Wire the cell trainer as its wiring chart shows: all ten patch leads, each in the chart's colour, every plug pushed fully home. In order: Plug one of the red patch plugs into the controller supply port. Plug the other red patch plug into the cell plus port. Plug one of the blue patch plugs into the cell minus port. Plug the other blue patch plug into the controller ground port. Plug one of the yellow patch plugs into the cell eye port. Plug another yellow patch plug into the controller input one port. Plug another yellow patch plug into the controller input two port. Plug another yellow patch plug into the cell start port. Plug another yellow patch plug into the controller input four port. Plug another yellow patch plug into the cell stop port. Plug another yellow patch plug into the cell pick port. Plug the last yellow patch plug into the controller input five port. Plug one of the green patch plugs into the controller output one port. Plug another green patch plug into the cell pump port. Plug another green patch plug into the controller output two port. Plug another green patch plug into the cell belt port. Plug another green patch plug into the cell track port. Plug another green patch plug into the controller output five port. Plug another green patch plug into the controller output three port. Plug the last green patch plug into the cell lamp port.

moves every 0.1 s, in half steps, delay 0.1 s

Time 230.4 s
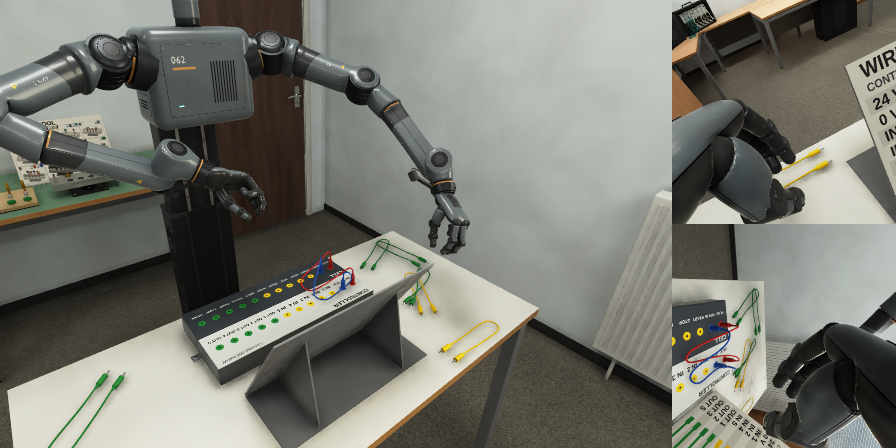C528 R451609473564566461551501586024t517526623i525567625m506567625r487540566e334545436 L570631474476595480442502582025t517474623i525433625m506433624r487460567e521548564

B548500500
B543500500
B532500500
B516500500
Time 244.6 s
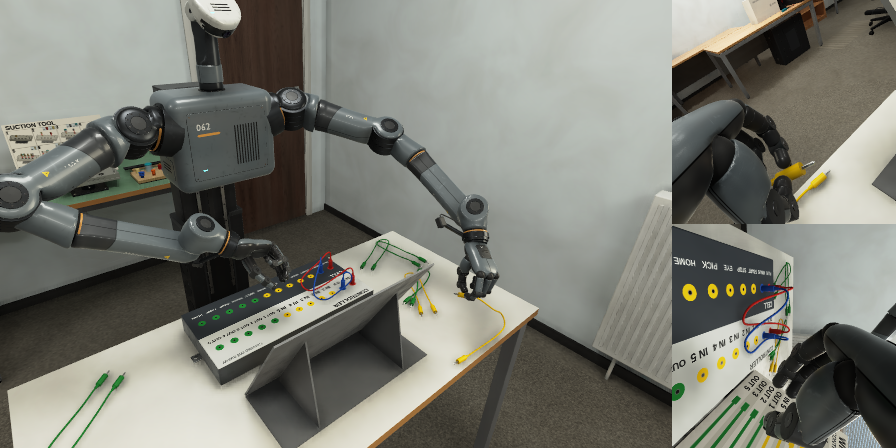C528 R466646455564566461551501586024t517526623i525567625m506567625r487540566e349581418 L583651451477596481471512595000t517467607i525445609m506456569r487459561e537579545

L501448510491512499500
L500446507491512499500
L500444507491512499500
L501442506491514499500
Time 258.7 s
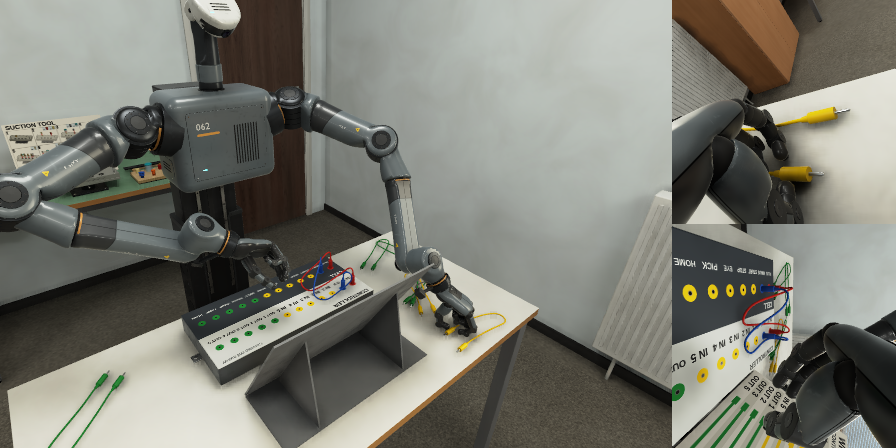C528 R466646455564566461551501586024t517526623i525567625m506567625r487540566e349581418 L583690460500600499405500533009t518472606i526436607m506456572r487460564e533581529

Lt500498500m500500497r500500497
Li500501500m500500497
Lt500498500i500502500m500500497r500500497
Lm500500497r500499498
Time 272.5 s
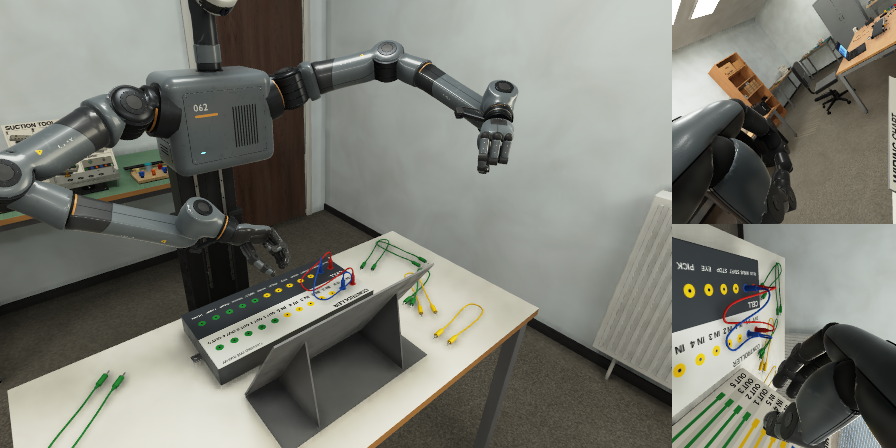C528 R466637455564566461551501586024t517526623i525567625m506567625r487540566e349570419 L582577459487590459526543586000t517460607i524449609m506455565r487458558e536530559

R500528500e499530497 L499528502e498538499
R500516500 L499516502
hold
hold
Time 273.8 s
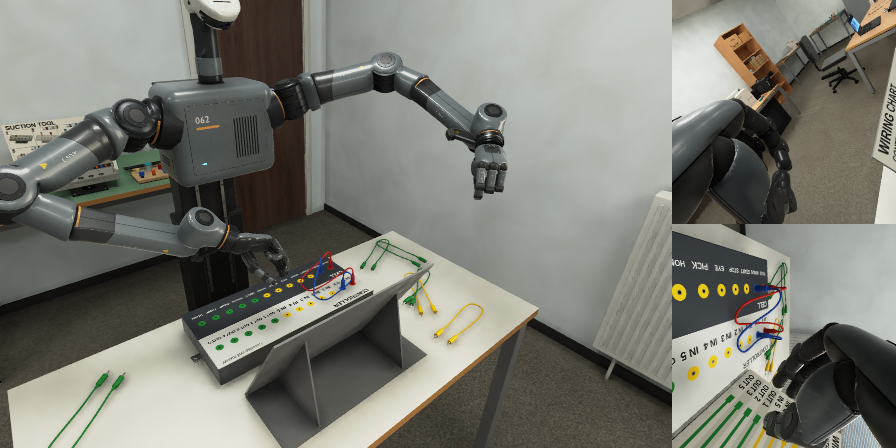C528 R466642455564566461551501586024t517526623i525567625m506567625r487540566e349577419 L583594461491593466512535593000t517462607i525446609m506457573r487460564e536537561

L502582501516470501500t500503500i500496500
L501582498516472501500t500502500
L500584500516472501500t500503500i500497499
L499586502515472502500i500498500
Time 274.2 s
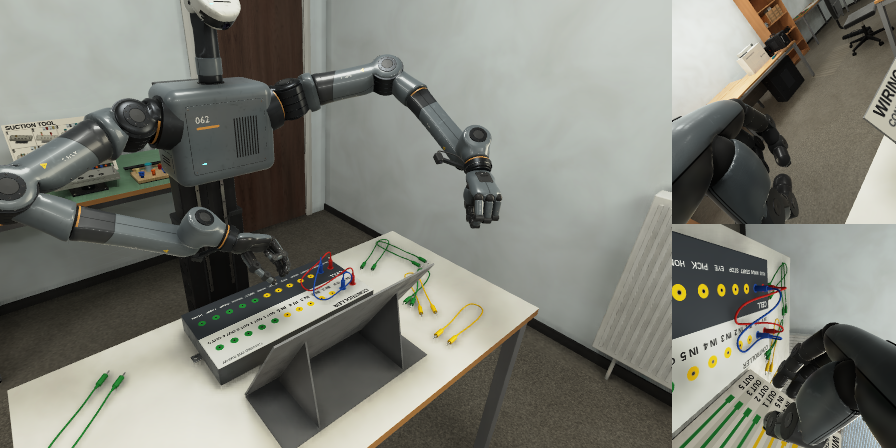C528 R466642455564566461551501586024t517526623i525567625m506567625r487540566e349577419 L583612462496597476491524597000t517465607i525442609m506457575r487460567e537539561

L498588503513472501500t500502500i500498500
L498588503512476500500t500503500i500498500
L496586502510480499500i500498500
L496588500509484501500i500498500
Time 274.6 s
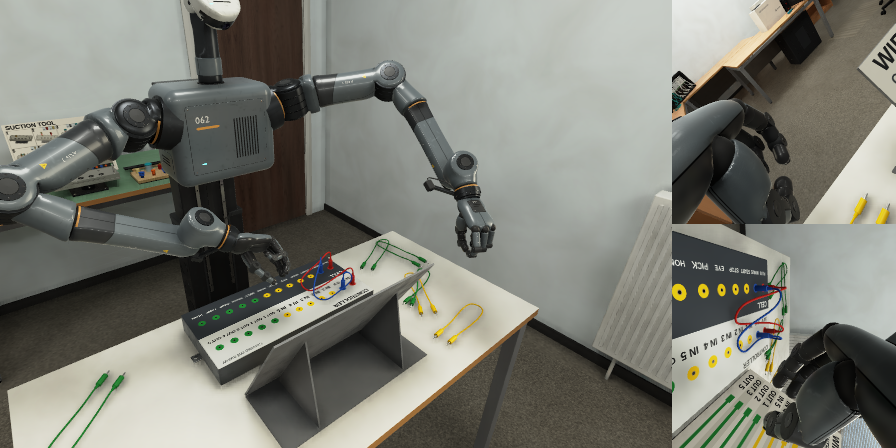C528 R466642455564566461551501586024t517526623i525567625m506567625r487540566e349577419 L583631462499599485471514595004t517468607i525439609m506457575r487460567e538544556

L493586496507488500500t500502500i500498500
L490588494507488500500t500502500i500498500
L489584495507488500500i500498500
L484582495507488500500t500502500i500498500
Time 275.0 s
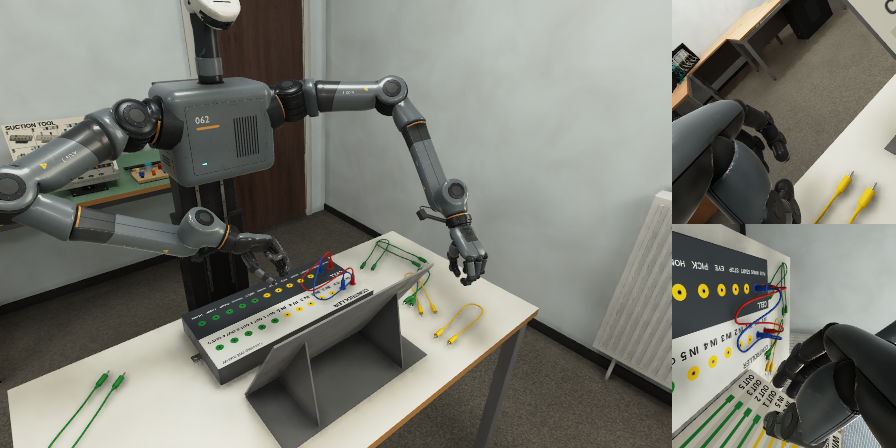C528 R466642455564566461551501586024t517526623i525567625m506567625r487540566e349577419 L581650462499600492461507592007t517471607i525437609m506457575r487460567e539553550

L483584494504488500500
L484582492504488500500t500503500i500498500
L484574495506490499500
L487560494504492500500t500503500i500497500
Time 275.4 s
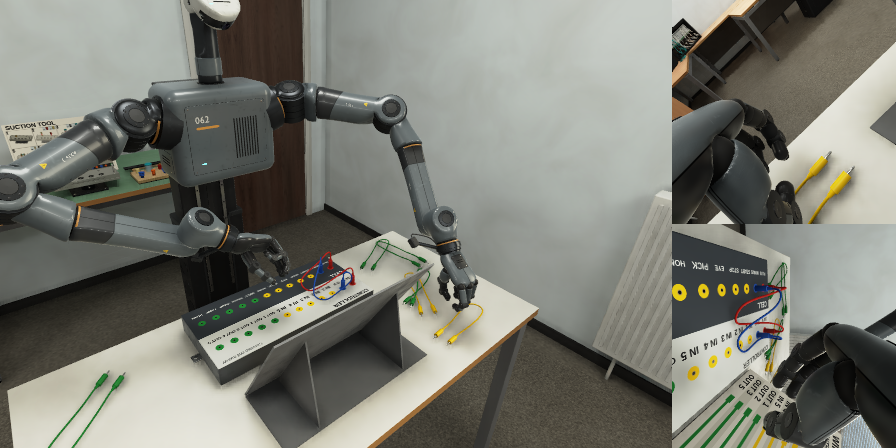C528 R466642455564566461551501586024t517526623i525567625m506567625r487540566e349577419 L578669460499600496453503588011t517473607i526434609m506457575r487460567e539566544

L489546495503494499500i500498500
L493534496503496499500
L497518498
L498504499500498500500
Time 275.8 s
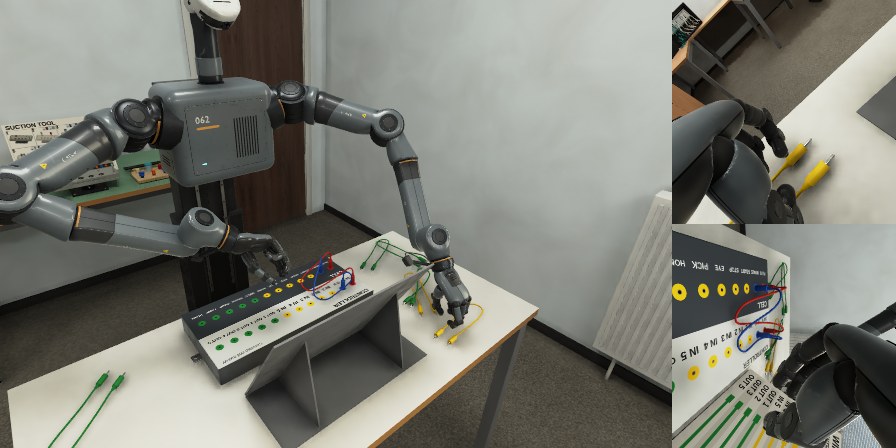C528 R466642455564566461551501586024t517526623i525567625m506567625r487540566e349577419 L575679459499600499449500586015t517475607i526432609m506457575r487460567e537573540

hold
hold
L500500500
hold
L498502499i500501500
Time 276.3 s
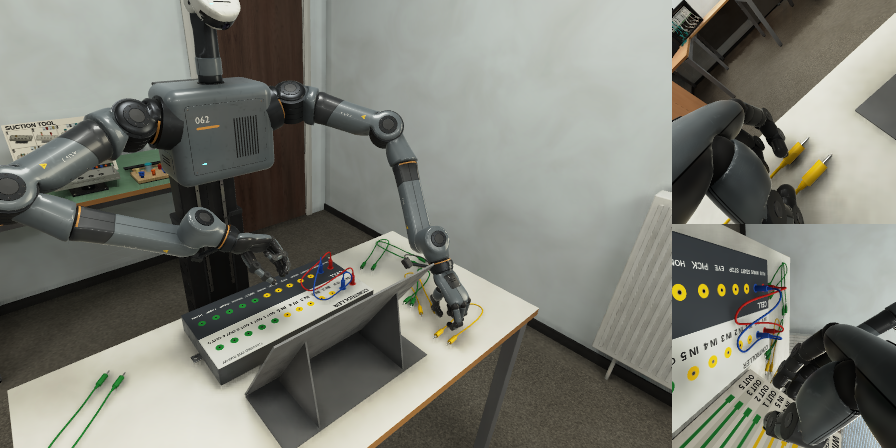C528 R466642455564566461551501586024t517526623i525567625m506567625r487540566e349577419 L575680459499600499448500585015t517476607i526432609m506457575r487460567e537574540

L494504494t501497500i500503499m500500499r500499499
L491510492t500500501i500501500m500499500r500499500
L489514491t501497500i500502500m500500499r500500499
L489516491500498500500t500499500i500500501m500500501r500500501
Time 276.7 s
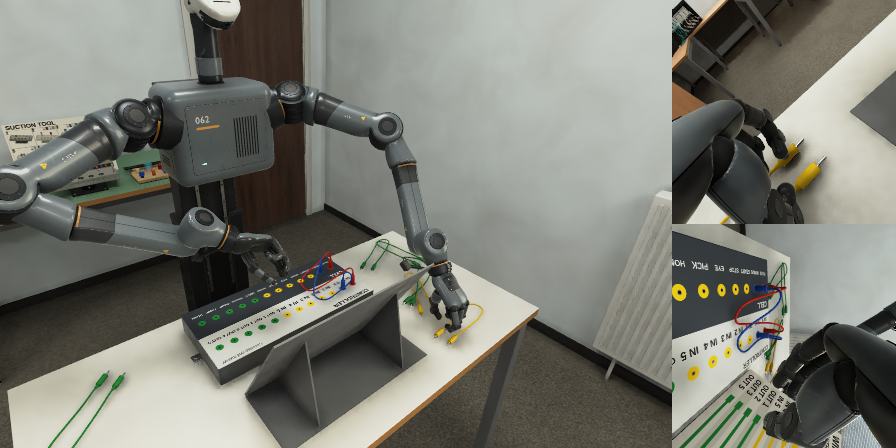C528 R466642455564566461551501586024t517526623i525567625m506567625r487540566e349577419 L574682458499600499448500585013t517474608i526434608m506456574r487459566e537575539

L493520493i500502500r500501500
L497522498499498497500i500500501r500500501
L498520499i500499500
L500520500500500500500i500499500
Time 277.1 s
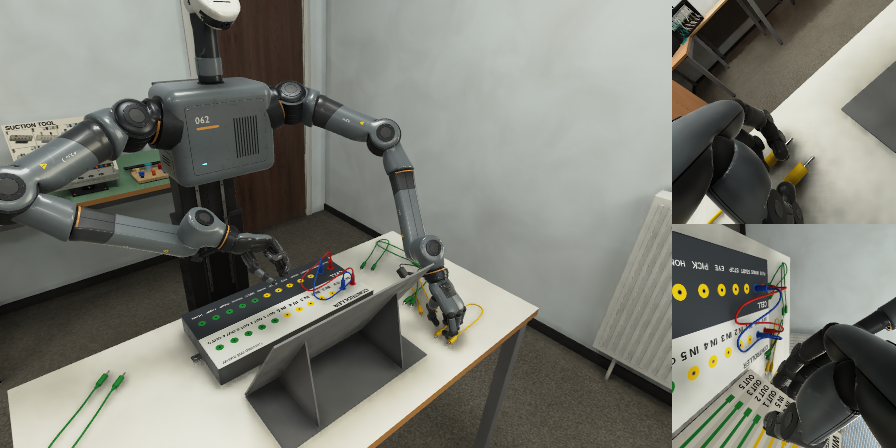C528 R466642455564566461551501586024t517526623i525567625m506567625r487540566e349577419 L573686457500600499447501585011t518473607i526435609m506457575r487460567e535579538

L500518500
L500516500
L499518502
L501518503
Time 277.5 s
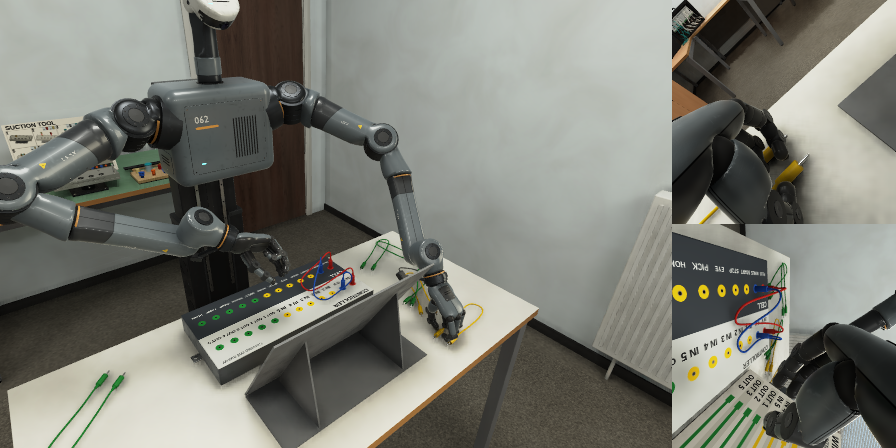C528 R465642455564566461551501586024t517526623i525567625m506567625r487540566e349577419 L572688456500600498447502585011t517473607i526435608m506457575r487460567e534583538

hold
hold
L499504502
Li500499501
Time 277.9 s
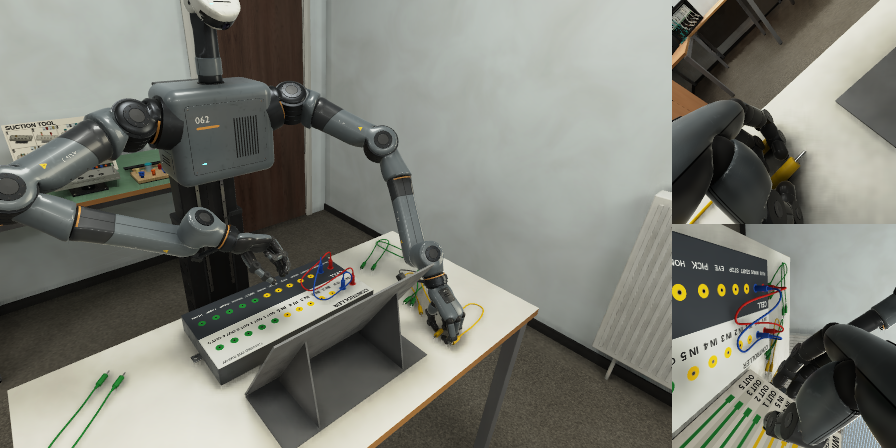C528 R466642455564566461551501586024t517526623i525567625m506567625r487540566e349577419 L573690456500600499447501585011t518473607i526435608m506457575r487460567e533584537

Lt500496501i500504501
hold
Li500504500
Lt500498500i500505500
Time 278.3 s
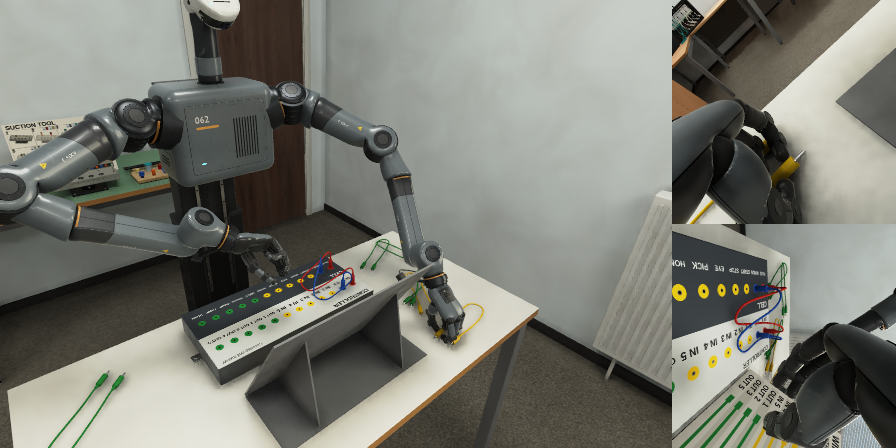C528 R466642455564566461551501586024t517526623i525567625m506567625r487540566e349577419 L573690456500600499447501585006t518470607i525438609m506457575r487460567e533584537

hold
Lt500498500i500504500
Lt500501500i500500499
Lt500499499i500502499m500500497r500500497
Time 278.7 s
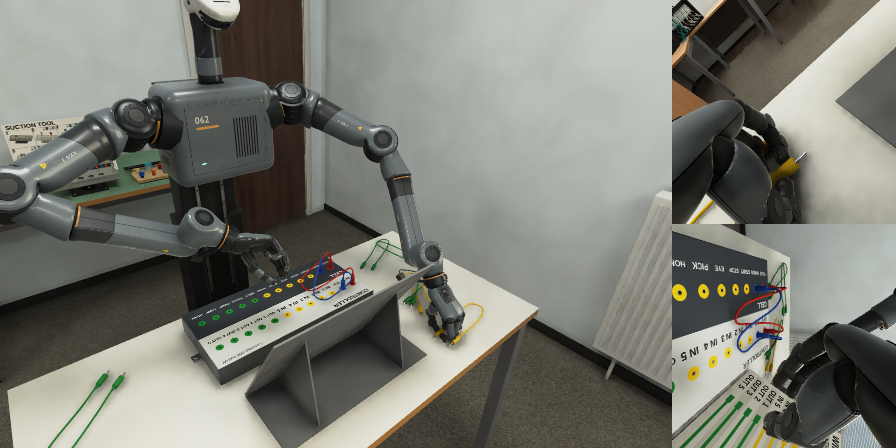C528 R466642455564566461551501586024t517526623i525567625m506567625r487540566e349577419 L573690456500600499447501585003t518468607i525442609m506457575r487460567e533584537

hold
R500500500 Lt500498500i500503500m500500497r500500497
Lt500497500m500500497r500500497
Li500503500m500500497r500500497
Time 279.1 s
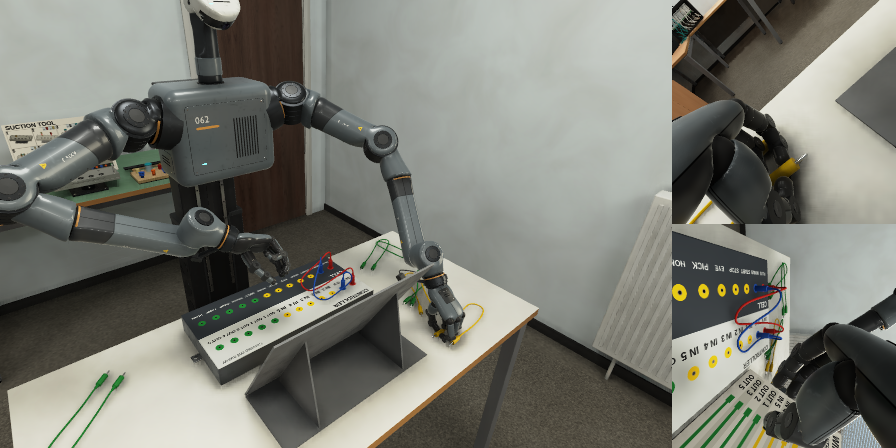C528 R466642455564566461551501586024t517526623i525567625m506567625r487540566e349577419 L573690456500600499447501585002t518468606i525442608m506456572r487460564e533584537

Lm500500497r500500497
L500502500
Lt501497499i500503499m500500497r500499498
L499500502
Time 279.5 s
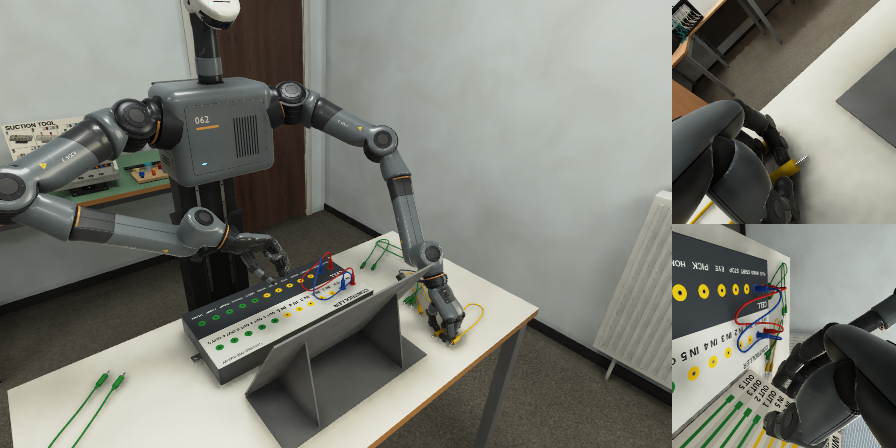C528 R466642455564566461551501586024t517526623i525567625m506567625r487540566e349577419 L573690456500600499447501585001t517468607i525443608m506456568r487460560e533584537

hold
L500498500t501496499i500503499m500499498r500499498
L500496500
L500494500
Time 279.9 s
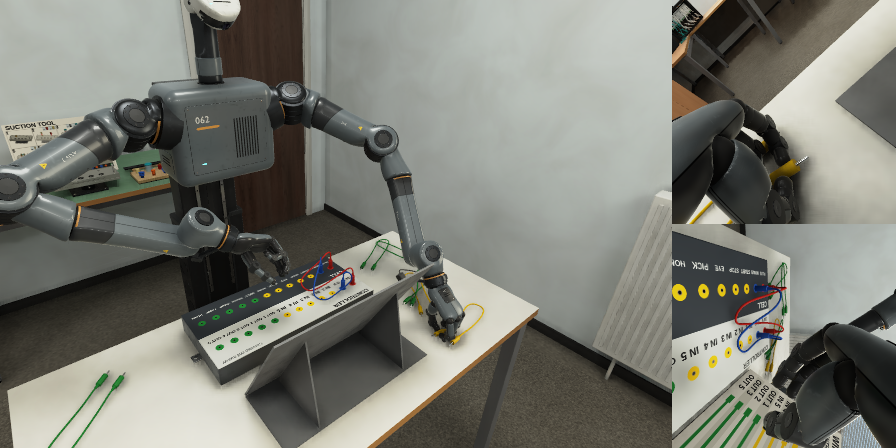C528 R466642455564566461551501586024t517526623i525567625m506567625r487540566e349577419 L573690456500600499447501585001t517467607i525443609m506456565r487458558e534584537

L500492500
L502488501
L503484502
L503482502
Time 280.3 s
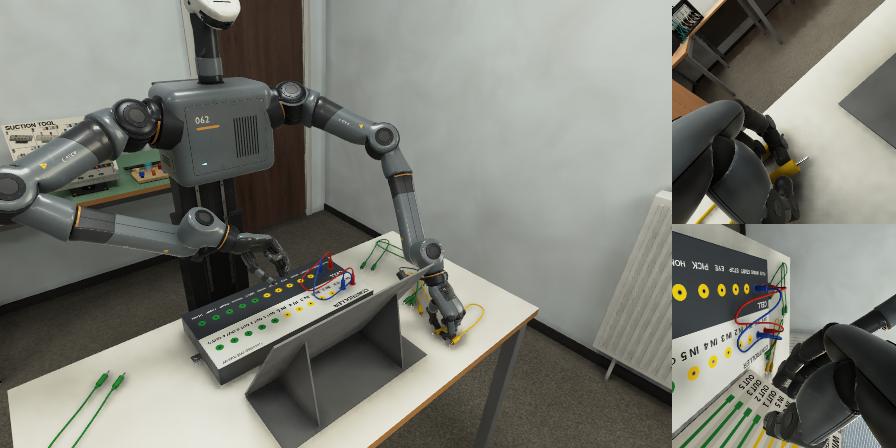C528 R466642455564566461551501586024t517526623i525567625m506567625r487540566e349577419 L573688457500600499447501585001t517467607i525443609m506455565r487458557e534582538

L505480503
L505482503
hold
hold
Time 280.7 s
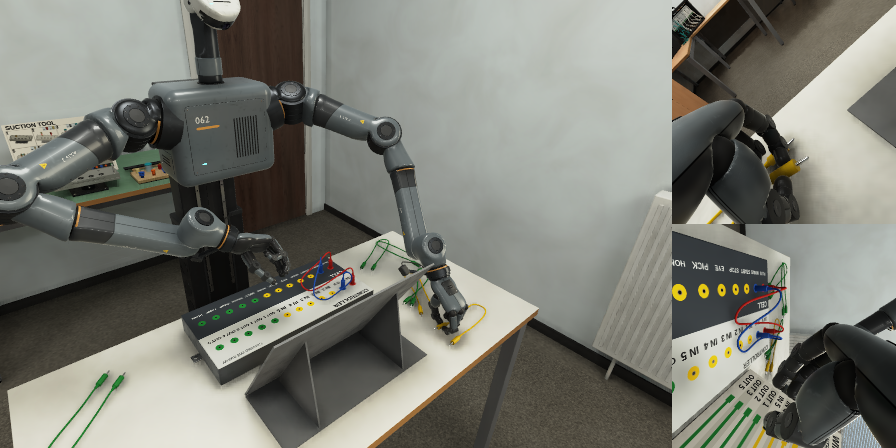C528 R466642455564566461551501586024t517526623i525567625m506567625r487540566e349577419 L574684457500600499447501585001t517467607i525443609m506455565r487458557e536578539

L500500500
hold
hold
L502488501497502505500
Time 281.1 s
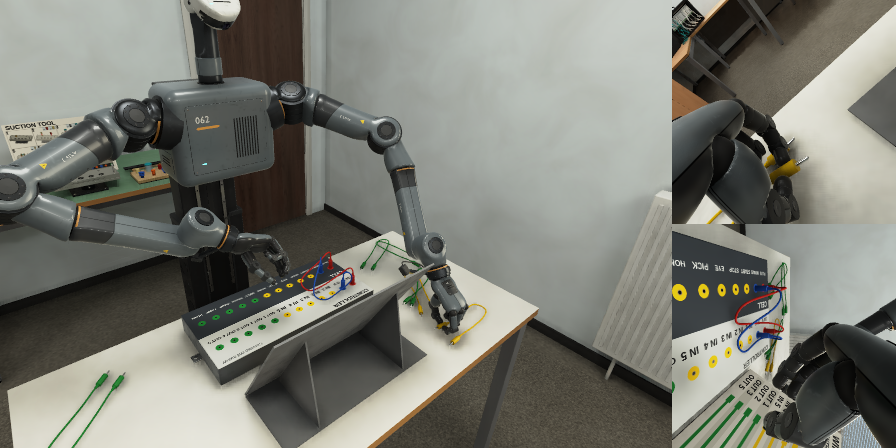C528 R466642455564566461551501586024t517526623i525567625m506567625r487540566e349577419 L574684457500600499447501585001t517467607i525443609m506455565r487458557e536578539

L505478503494504510500
L507468504491506515500
L507462504488508519500i500504498
L510458506487510520500
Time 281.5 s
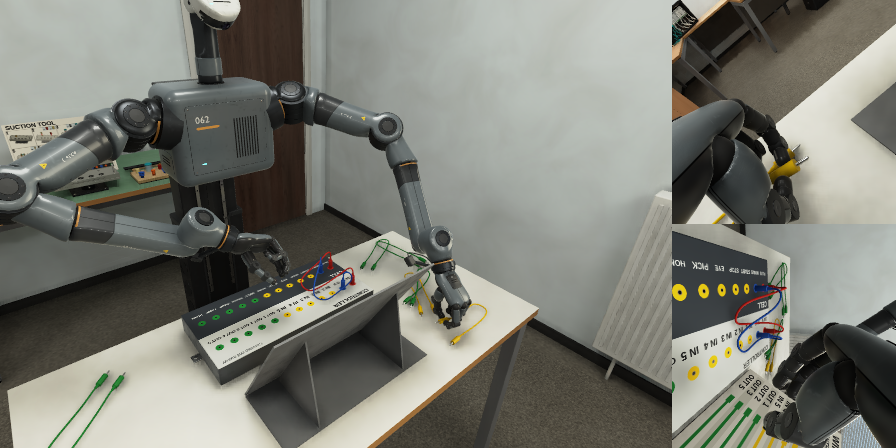C528 R466642455564566461551501586024t517526623i525567625m506567625r487540566e349577419 L575679458491599494450501587001t517467607i525443609m506455565r487458557e537576541

L509458505487510520500
L509458505489508521500
L509460505490508520500
L510458506488508519500
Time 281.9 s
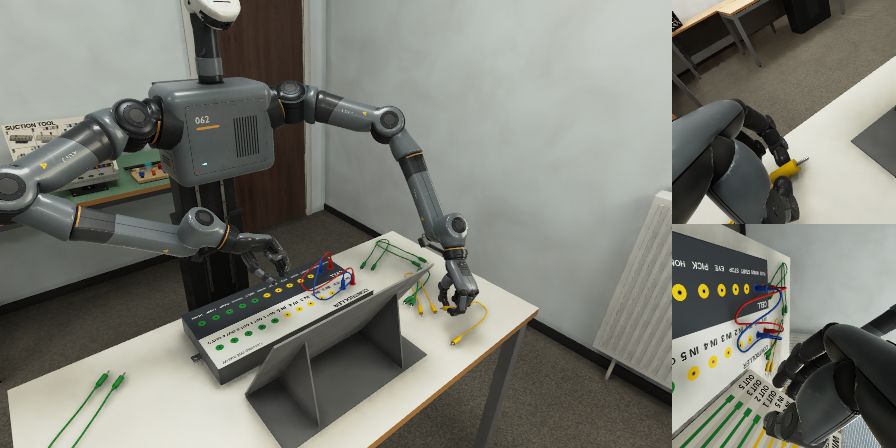C528 R466642455564566461551501586024t517526623i525567625m506567625r487540566e349577419 L576669459475596487456501590001t517467607i525443609m506455565r487458557e538571542

L509460505487508520500
L507460507489510521500
L505460503489510521500
L508462502487508520500
